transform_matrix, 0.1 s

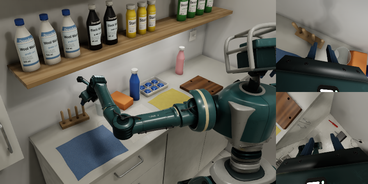R 340 -338 215, 35 0 -94, -1 -100 -1, 55. L 409 691 132, 44 36 -82, 66 -76 2, 31. Base. Camera -704 632 916, 81 -17 -56, -20 -98 0
right matrix: 0.938 -0.006 0.346 0.340 -0.007 -1.000 0.004 -0.338 0.346 -0.006 -0.938 0.215; gripper: 0.055
left matrix: 0.612 0.655 0.442 0.409 0.546 -0.755 0.362 0.691 0.572 0.020 -0.820 0.132; gripper: 0.031
base: 0.000 0.000 0.000

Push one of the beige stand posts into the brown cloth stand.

right matrix: 0.938 -0.006 0.345 0.340 -0.008 -1.000 0.003 -0.338 0.345 -0.006 -0.938 0.216
left matrix: 0.611 0.653 0.447 0.411 0.543 -0.757 0.364 0.692 0.576 0.021 -0.817 0.131
